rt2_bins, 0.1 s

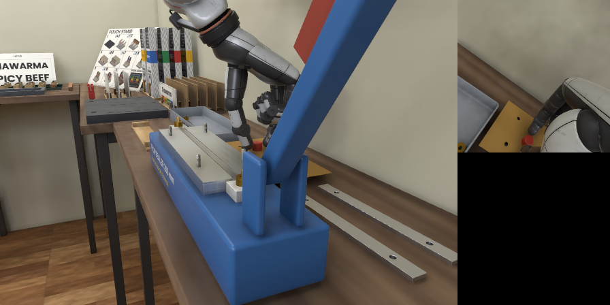R 693 28 37, 0 0 -100, 100 -2 0, 7, tips 21 46 177, 22 87 178, 9 62 106, -14 57 93, -31 55 85. Base. Camera 411 -507 205, 37 88 -31, 92 -39 0

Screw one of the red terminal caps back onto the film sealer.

0 128 128 128 128 128 128 253 128 129 128 128 127 128 128 128 128 128 128 128 128 128 128 128 128 128
